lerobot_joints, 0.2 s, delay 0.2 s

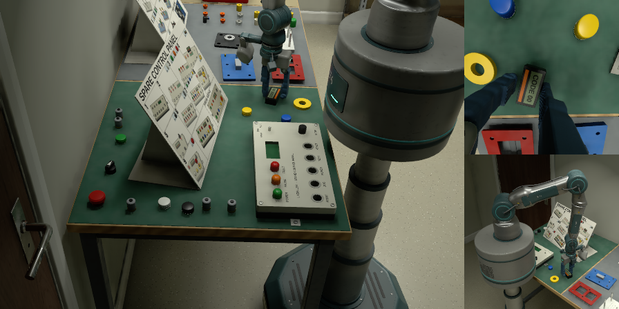R joints 48 67 122 -1 -9 67, 279 -279 23, 0 0 -100, 91 -41 0, 44. Torso joints 463. Base. Camera 568 1084 911, -10 -76 -64, -99 10 4
{"j1.pos": 48.5, "j2.pos": 67.1, "j3.pos": 121.6, "j4.pos": -1.2, "j5.pos": -8.7, "j6.pos": 66.7, "grip.pos": 49, "t1.pos": 462.9, "forward.pos": 0.0, "left.pos": 0.0, "turn_left.pos": 0.0}

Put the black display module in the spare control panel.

{"j1.pos": 48.5, "j2.pos": 67.7, "j3.pos": 121.4, "j4.pos": -1.1, "j5.pos": -9.3, "j6.pos": 66.5, "grip.pos": 49, "t1.pos": 462.9, "forward.pos": 0.2, "left.pos": -0.2, "turn_left.pos": 0.0}
